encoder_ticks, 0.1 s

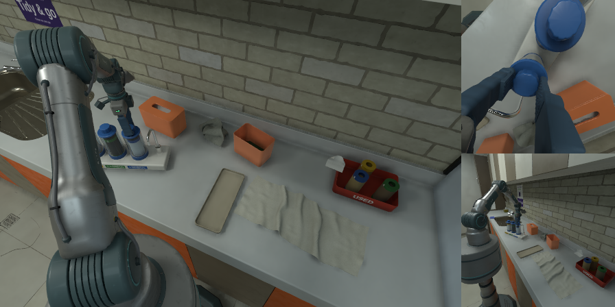R joints -47 48 82 1 50 93, 467 477 204, 0 1 -100, 72 69 0, 40. Torso joints 391. Base. Camera 49 -263 901, 56 33 -76, 53 -85 1
1509,2591,2976,2054,2620,3109,40,391,0,0,2048

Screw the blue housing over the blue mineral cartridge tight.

1509,2592,2973,2046,2623,3193,31,391,0,0,2048
